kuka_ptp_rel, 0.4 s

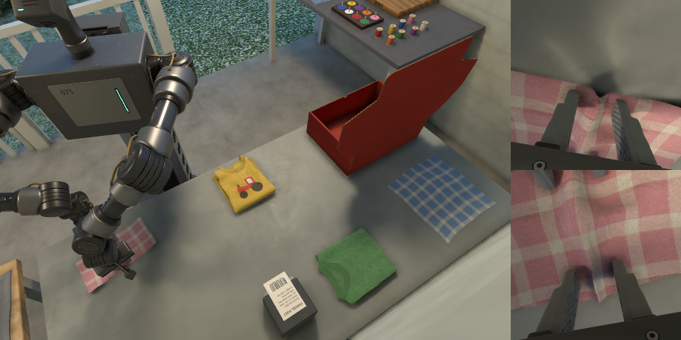R joints 85 15 -112 117 -65 -28 153, 432 -77 796, 20 14 -97, 57 -82 0, 34. L joints 93 -7 -129 71 -46 27 29, 514 -20 796, -20 -14 -97, 57 -82 0, 34. Torso joints 712. Base. Camera 891 436 1777, -58 3 -82, 12 99 -5

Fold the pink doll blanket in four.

R: PTP_REL {A1 -0.02, A2 0.15, A3 0.07, A4 -0.06, A5 0.16, A6 0.02, A7 -0.27}
R: GRIP(24.1)
L: PTP_REL {A1 0.11, A2 0.00, A3 0.05, A4 0.04, A5 -0.15, A6 0.19, A7 0.03}
L: GRIP(24.3)
